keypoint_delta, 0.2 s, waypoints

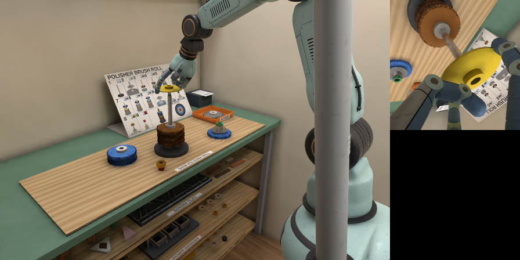R -73 276 993, -32 89 31, -65 -45 61, 84, tips 0 27 97, 55 29 152, -54 29 152. Base. Camera 535, 0 40 92, 100 0 0

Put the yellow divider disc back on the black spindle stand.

R500515500490493510510507491t500499500i490498501m510499501 B500500500
